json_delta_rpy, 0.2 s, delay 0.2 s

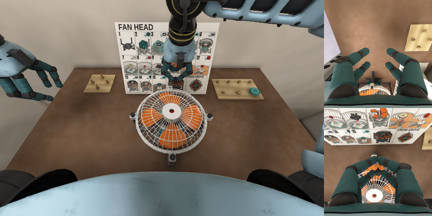R 430 -45 190, 23 -2 -97, -1 -100 2, 0, tips 19 -7 128, 19 5 128, -19 14 131, -19 -13 130. L 344 351 196, 0 0 -100, 100 -3 0, 36, tips 19 26 131, 19 -26 131, -19 -26 131, -19 26 131. Base. Head 0 57. Camera 122 2 444, 54 0 -84, 0 -100 0

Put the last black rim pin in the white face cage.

{"right": {"position": {"x": 1.3, "y": 0.6, "z": -2.4}}, "left": {"position": {"x": -0.2, "y": -0.3, "z": 0.2}}}
